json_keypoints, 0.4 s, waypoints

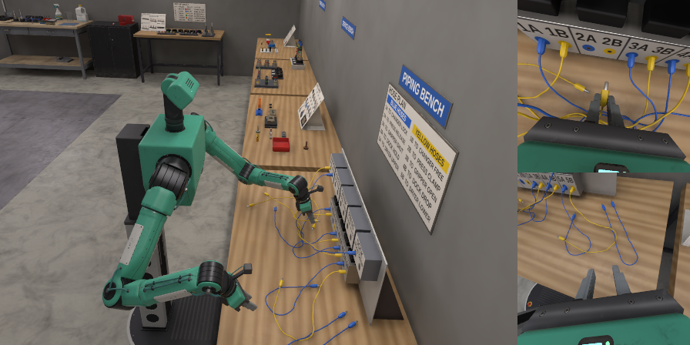R 381 -555 216, 55 27 -79, 43 -90 0, 33. L 663 59 97, 42 -2 -91, -4 -100 0, 14. Base. Camera 387 -1402 1184, 1 87 -50, 100 1 3
{"right": {"points": [314.6, -587.0, 310.6, 369.7, -531.2, 216.0, 392.6, -578.8, 216.0]}, "left": {"points": [612.8, 61.3, 206.3, 662.5, 42.6, 97.4, 663.9, 76.2, 97.5]}, "base": [0.0, 0.0, 0.000]}

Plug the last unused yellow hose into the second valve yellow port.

{"right": {"points": [314.7, -586.5, 310.9, 369.8, -530.7, 216.2, 392.7, -578.3, 216.3]}, "left": {"points": [666.6, 57.2, 180.0, 716.8, 47.1, 71.0, 716.9, 67.1, 71.1]}, "base": [0.2, -0.1, 0.000]}
